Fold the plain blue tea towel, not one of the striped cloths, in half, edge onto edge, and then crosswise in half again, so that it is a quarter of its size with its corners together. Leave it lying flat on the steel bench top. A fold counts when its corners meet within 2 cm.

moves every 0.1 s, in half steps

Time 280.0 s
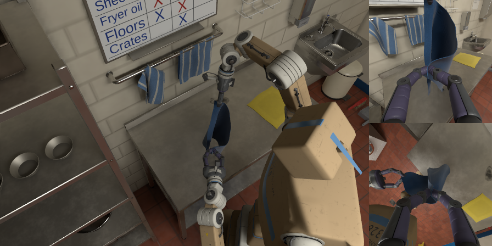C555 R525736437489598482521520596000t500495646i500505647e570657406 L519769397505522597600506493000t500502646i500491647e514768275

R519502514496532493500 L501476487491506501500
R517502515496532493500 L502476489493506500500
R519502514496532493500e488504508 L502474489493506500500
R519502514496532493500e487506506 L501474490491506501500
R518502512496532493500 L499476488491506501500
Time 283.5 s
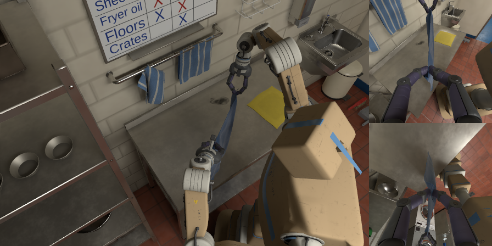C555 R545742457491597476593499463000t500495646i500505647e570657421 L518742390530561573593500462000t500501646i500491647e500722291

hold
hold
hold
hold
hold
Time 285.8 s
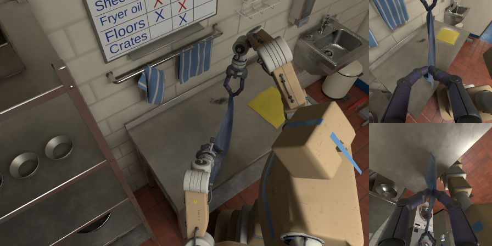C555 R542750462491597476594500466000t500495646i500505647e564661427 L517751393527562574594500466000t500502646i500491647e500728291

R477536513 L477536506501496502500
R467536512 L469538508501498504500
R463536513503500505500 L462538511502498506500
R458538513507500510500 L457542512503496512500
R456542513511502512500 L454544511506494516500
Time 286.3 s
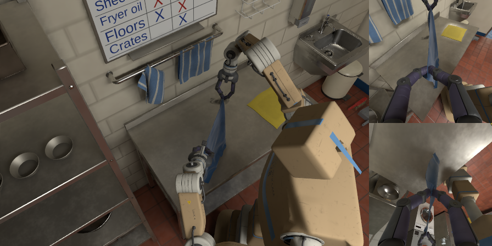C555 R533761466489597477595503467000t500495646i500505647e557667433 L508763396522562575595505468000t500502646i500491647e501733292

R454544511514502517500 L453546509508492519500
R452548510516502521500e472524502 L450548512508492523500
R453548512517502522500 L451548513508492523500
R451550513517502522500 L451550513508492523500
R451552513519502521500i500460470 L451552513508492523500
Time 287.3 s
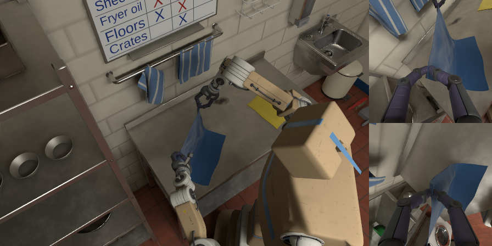C555 R505790475456589505585544470000t500496645i500506648e539688433 L480791405489552584588545483000t500502646i500492647e506751293

R453552512516504521500e455588479 L454550514512494521500
R453552512515504523500e460592476 L454552514512492521500
R456552510514504522500t500525484e470584477 L458548513510492522500
R462550508513506520500e477580477 L466546510508494519500
R479542502512504514500e484566472 L483538504504496514500
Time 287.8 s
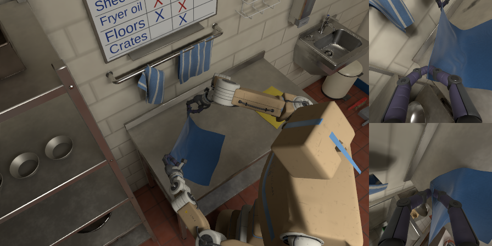C555 R492804480441579518574561474000t500496645i500506648e530710427 L467805410476542587579561492000t500502646i500492647e513758302

R501530497510504508500 L505528497498498508500
R524522489506504501500 L528520488492500503500
R541516482504504495500 L544514483489502498500
R552514480503504491500 L553512482485504496500
R553514479501502487500 L554512481484506494500e489494483
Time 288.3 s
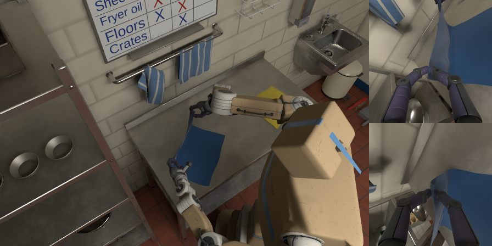C555 R498811477442578524574562474000t500496645i500506648e528716422 L474812407476548584578562487000t500501646i500492647e513761299

R554518481500502486500 L554516481482506491500e488490489
R553518482500504486500 L553518482482506491500e492490496
R552520480499504484500 L553518482482506491500
R549518480500502486500 L548514482482506491500
R532510486499500491500 L532508486488504493500
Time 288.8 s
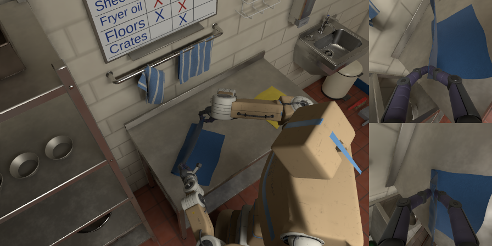C555 R512817473454585525581552472000t500496645i500506648e528718418 L487817403484563576581552474000t500501646i500491647e511759296

R513500494499500496500
L503498498
hold
hold
hold
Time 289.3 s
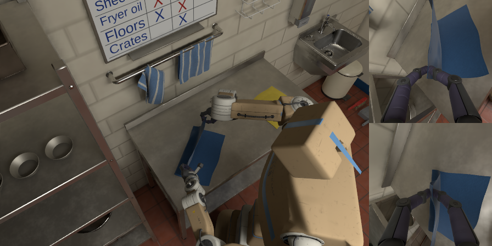C555 R513818472456586524582550472000t500496645i500506648e528718418 L489818402486564575582550472000t500501646i500491647e511759296

hold
hold
hold
hold
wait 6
R517510496499500498500 L517510496499500498500
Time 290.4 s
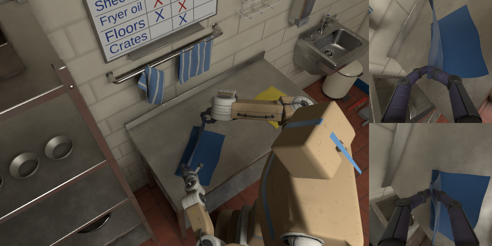C555 R513818472456586524582550472000t500496645i500506648e528718418 L489818402486564575582550472000t500501646i500491647e511759296

R533524495499500496500 L533524495498500494500
R539530493499500496500 L539530493498500494500
R539528493498500494500 L539530493498500494500
R537528495498500494500e503522515 L534528494498500494500
R536530493498500494500 L534530494498500494500
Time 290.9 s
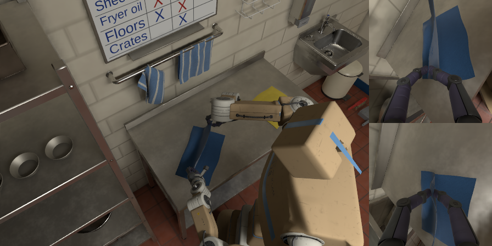C555 R522825471460589523584546471000t500496645i500506648e528725421 L498826401489566574584546471000t500501646i500491647e515764296

R533532492 L533532492499500496500
R532530493499500496500 L532530493499502496500
R531530492499500496500 L529530493
R528530491 L528532491501500497500
R526530492499500498500 L527534490499500496500e511512502
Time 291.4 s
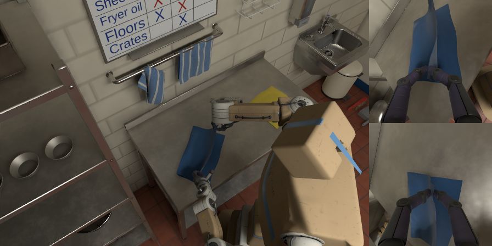C555 R530835470463590522585543470000t500495645i500505647e529733423 L505835400492567574586542470000t500501646i500491647e519770295

R526530492499500496500 L523530492
R522528493 L522528493499500498500
R519526492 L521528491
R520524494e508534490 L516524492
R517522493e508534487 L514522493
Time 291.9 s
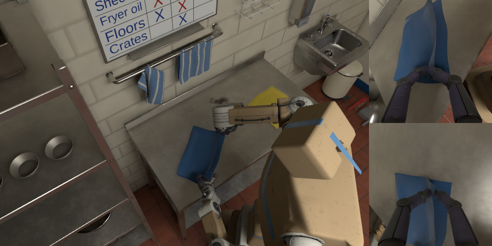C555 R535843468464591522586541470000t500495645i500505647e530741422 L511844399493568573586540470000t500501646i500491647e522773296

R513520494e508528490 L514520496
R511518495 L513518494
R508510494 L508512494
hold
hold
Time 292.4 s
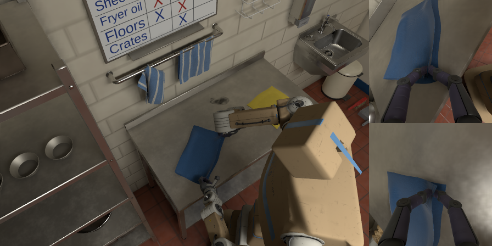C555 R537848467464591522586541470000t500495645i500505647e531746421 L513848398494568573586540470000t500501646i500491647e525775296

hold
R502496499
hold
R500496500
hold
R502496499
hold
L503496498
R503496498499500498500t500525484i500461471 Lt500474483i500540473
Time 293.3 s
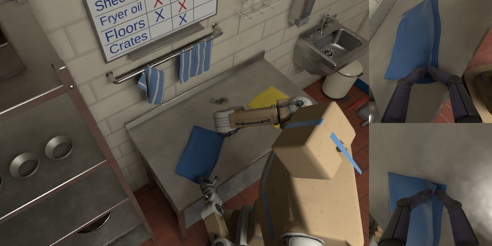C555 R537848468465591522586541470000t500495645i500505647e531745421 L513848398493568573586540470000t500501646i500491647e524775296

R503498498497500492500t500512491i500475483 L499498498498500494500t500488491i500526484
R502500496496500486500t500487500i500506497 L497500499496500486500t500515500i500496497
R501500494493500483500t500469501i500530500 L499500498493500483500t500532501i500474500
R502496496493500483500t500467501i500535500 L501498497493500483500t500531501i500467500
R502494499495500482500t500477500 L503496498495500482500t500525500
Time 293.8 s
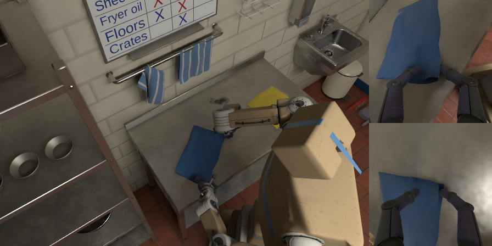C555 R538848467477596517591528468051t500464646i500532647e531743421 L512849398502571570591528469047t500532646i500468647e524773300

R503496498495500482500t500492500i500512500 L502496496495500482500t500511500i500488500
R502496496494500484500t500499500i500503500 L502496496493500483500t500504500i500497500
R503494498496498486500t500501500 L504496495494500484500
R503494498497498488500 L508494497495500489500i500501500
R505494497496500491500 L507494496496500491500
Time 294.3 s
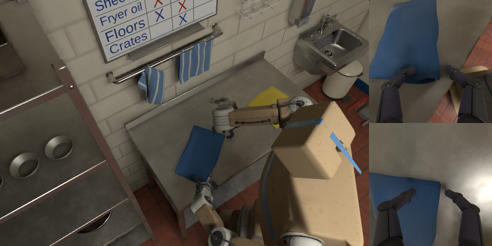C555 R538848467490599513594514468061t500461646i500538647e530741421 L513848398512574566594514468061t500539646i500461646e523770305

R504494495496500491500 L507494496497500492500
R505494497496500491500 L505492497497500492500
R505492497497500492500 L506490494497500492500
R505488497499500496500 L506488494498500494500
R505478497499500496500 L504478492499500496500
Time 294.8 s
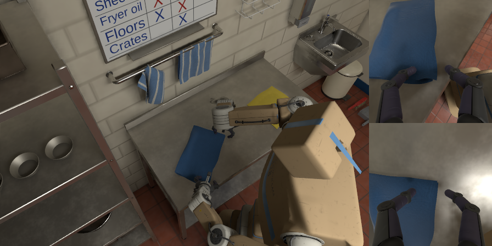C555 R540846467496599510594507468061t500461646i500538647e530739421 L514847397517574565594507468060t500539646i500462646e523768307

R504466499499500496500 L502466492499500496500
R501450502499500496500 L498450489
R496438505498500497500 L492438488498500497500
R489432505496500493500 L486430490497500492500e468464492
R484430508497500492500 L481430496497500492500e469456504
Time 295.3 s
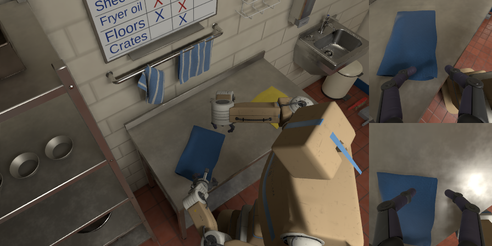C555 R538832468501600509595502468061t500461646i500538647e528730421 L511832395520574564595502468060t500539646i500462646e516764302

R481440508498500494500 L477440498
R482454505 L480454499
R489472502 L491474497
L499488498
hold
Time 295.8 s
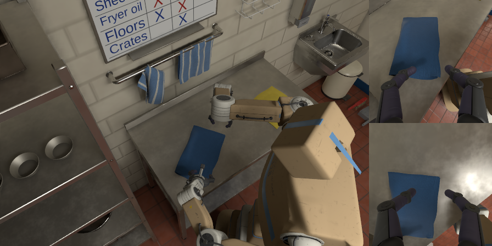C555 R535824470503600508595500468061t500461646i500538647e528722420 L508824396521575563595501468060t500539646i500462646e513758302

hold
L502498496
hold
hold
R502498496 L504498495
hold
hold
R501496497 L502496496
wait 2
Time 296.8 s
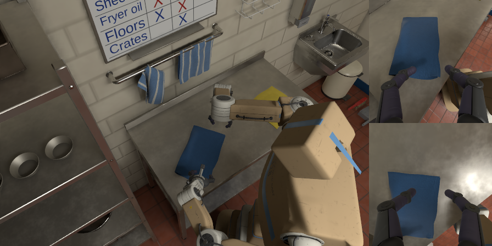C555 R535824470503600508595500468061t500461646i500538647e528723420 L508825396521575563595501468060t500539646i500462646e513758302

hold
R502494496e501498502 Le496500505
Re500500500 Le495506503
R503496498e500504500 L502494496e494510502
Re501506497 Le493512500
Re501508497 Le491516501
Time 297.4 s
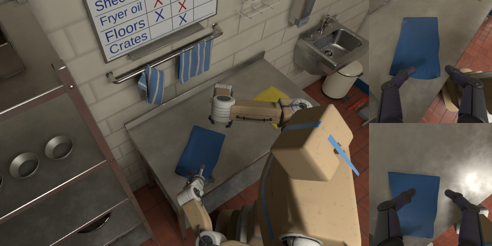C555 R535824470503600508595500468061t500461646i500538647e528723420 L508824396521575563595501468060t500539646i500462646e511760301

Re501510494 Le490518499
Re501510494 Le488518501
Re503510493 Le488520501
Re503510493 Le489522502
Re504512495 Le489520502
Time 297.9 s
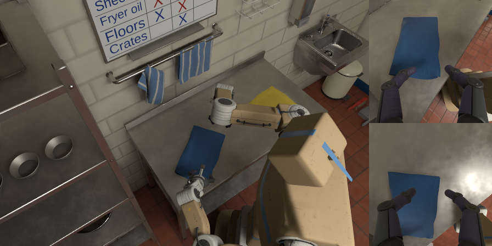C555 R535824469503600508595500468061t500461646i500538647e528725418 L508824396521575563595501468060t500539646i500462646e509766299

Re504514495 Le491520504
Re506514494 Le491520504
Re506512494 Le491518504
Re506514494 Le491518504
Re506514494 Le493518504
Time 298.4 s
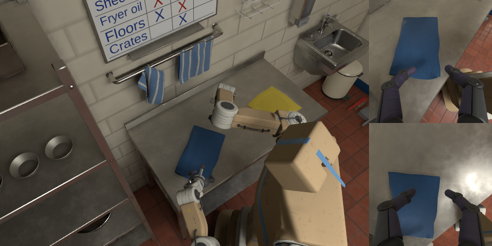C555 R535824469503600508595500468061t500461646i500538647e530729416 L508824396521575563595501468060t500539646i500462646e506772299

Re506514494 Le493518504
Re507514496 L503498498e493518504
Re508516494 Le492516506
Re508516494 Le492518506
Re508518494 Le494518506
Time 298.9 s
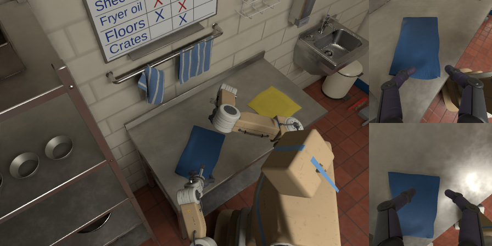C555 R535824469503600508595500468061t500461646i500538647e532732414 L508824396521575563595501468060t500539646i500462646e504778299

Re507516496 Le494514506
Re505512497 Le496508505
Re503510498 Le498506504
L501500497
R502500496
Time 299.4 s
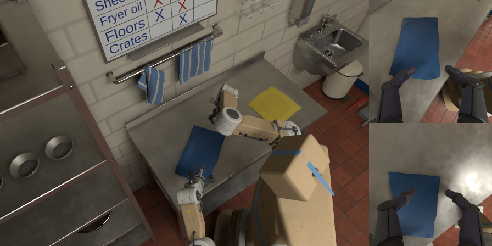C555 R535824469503600508595500468061t500461646i500538647e533735413 L508824396521575563595501468060t500539646i500462646e503780300

Re501504502 L503500498e499502503
hold
hold
R502496499
hold
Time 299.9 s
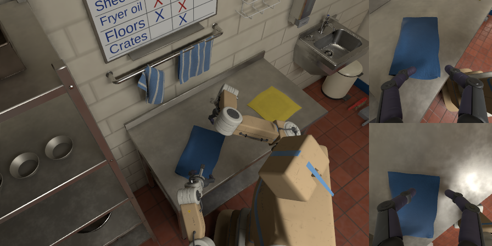C555 R535824469503600508595500468061t500461646i500538647e533735413 L508824396521575563595501468060t500539646i500462646e503781300

R501498497t500494500i500506500 L501498494502502499500t500494500i500506500
R493502490498494501500t500482500i500518500 L505500482509510506500t500497500i500504500
R485506481496488501500t500480500i500521500 L508502468517516515500t500488498i500518497
R482508476494484499500 L510504460522520519500t500495500i500505500
R483508475494484499500t500494500 L511504462522520519500t500496500i500503500
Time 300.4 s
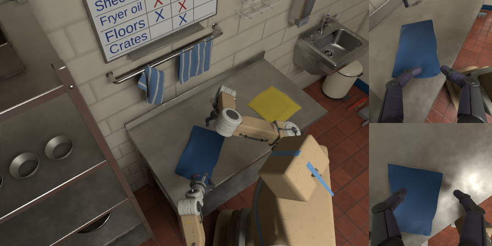C555 R531826466503600505597499476102t500441646i500559647e533736412 L509825390521568570590515458040t500529646i500473646e502786291

R483508478493484500500 L512504463522520519500t500491499i500512498
R483508478494484502500 L512504463522522519500t500499500i500500501
R484508479494486502500 L510504465520522520500
R483508478493486500500e501496504 L509504463520520520500
R483508478494484499500e504490509 L510504465521520517500
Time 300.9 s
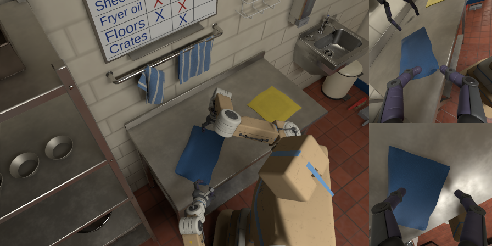C555 R526829460503600499599497490104t500439646i500560647e532737412 L511827381524558578576539448038t500528646i500473647e504794275

R481508479496484501500 L512504463522522519500
R481508479494484502500 L514506467522520519500
R483508478493484500500 L513508470520518520500
R483508478493484500500 L518512473522516522500
R484508479494486502500 L522514478523514523500
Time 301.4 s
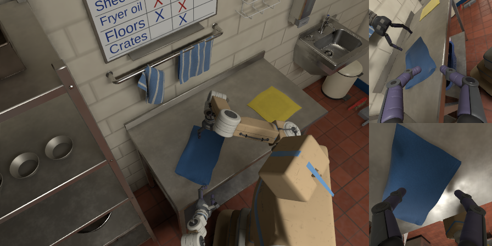C555 R521832455503600494600497505104t500439646i500560647e532737412 L515829373527547584557563447039t500528646i500473647e509801262

R482508481496486501500 L524516482521512524500
R482508481494484499500 L527516482521512524500
R483510478493484500500 L527518482522512526500
R483510478493486500500 L525518483522510526500
R481508479494486502500 L527518482522510526500
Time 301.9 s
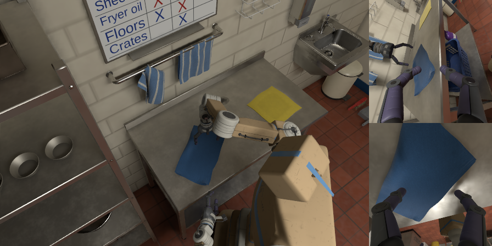C555 R515835449505599489598497519104t500439646i500560647e531740413 L521834369527536590535583457039t500528646i500473647e516808253

R482508481494484502500 L527518482521512524500
R482508481493484500500 L527518482522512526500
R484508479493484500500 L526518485522512526500
R483508478494486502500 L526518485522512526500
R482508481496486501500 L525518483522510526500
